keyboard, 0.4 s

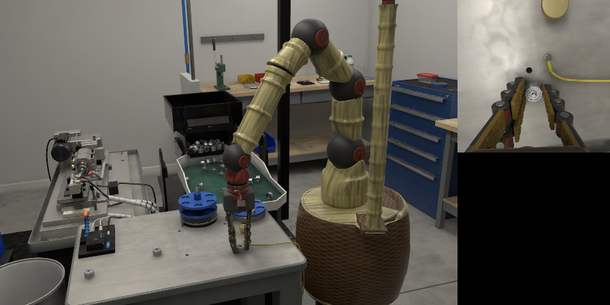R 8 665 1145, 0 100 0, 99 0 13, 26. Base. Camera 690, -1 31 95, 100 4 0

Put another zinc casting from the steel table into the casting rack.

> d2 r40 w27 e3 x26
